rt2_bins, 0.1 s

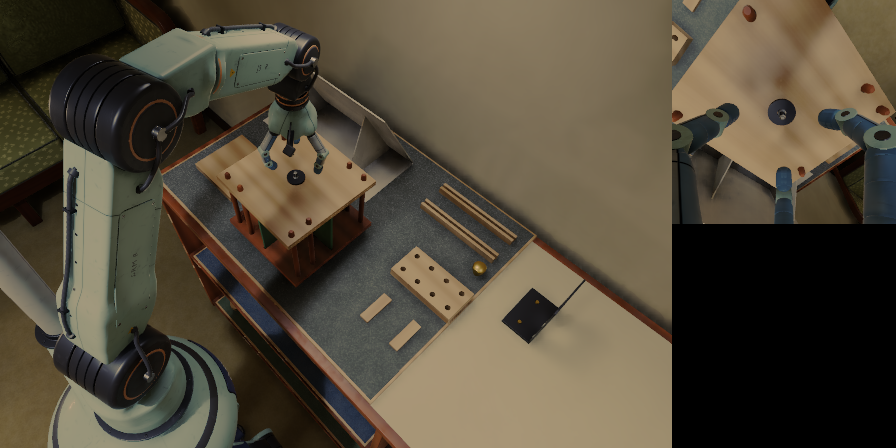R 462 148 1120, -3 4 -100, -27 96 4, 84, tips 0 -56 147, 39 23 146, -42 24 147. Base. Camera 62 -398 1876, 38 40 -83, 73 -69 0

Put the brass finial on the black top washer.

0 128 128 128 128 128 128 140 128 130 128 126 127 128 131 127 128 128 128 128
